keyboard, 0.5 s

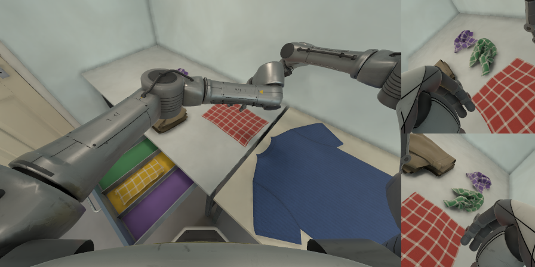R 305 473 661, 0 100 0, -74 -1 67, 36, tips 14 24 134, 25 77 135, 7 77 135, -12 78 132. L 171 470 536, 0 100 0, 60 0 -80, 36, tips 14 -24 134, 25 -77 135, 6 -77 135, -11 -78 132. Base. Head 0 52. Camera 1470, 0 79 62, 100 0 0

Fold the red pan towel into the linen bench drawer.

R> a1 f30 L> f31 x1
